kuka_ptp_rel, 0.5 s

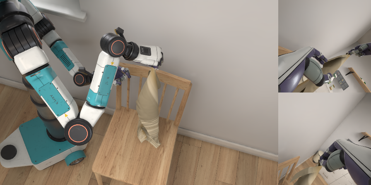R joints 7 50 12 138 27 -96 46, 437 -376 1193, 29 -8 -95, 86 -42 29, 0, tips 16 41 122, 23 49 119, 7 49 123, -8 29 64, -17 31 57. L joints 18 -3 -83 70 69 55 43, 343 -279 1009, 25 -91 33, -95 -30 -11, 39, tips 15 -21 122, 23 -74 123, 6 -75 123, -9 -31 78, -18 -32 70. Torso joints 556. Camera 41 -901 2142, 26 41 -88, 88 -48 3

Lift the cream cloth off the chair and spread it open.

R: PTP_REL {A1 5.41, A2 -0.80, A3 -4.65, A4 -0.37, A5 1.61, A6 -2.47, A7 1.63}
L: PTP_REL {A1 -0.11, A2 -0.95, A3 -1.42, A4 0.47, A5 10.93, A6 7.76, A7 -6.77}
L: GRIP(39.8)
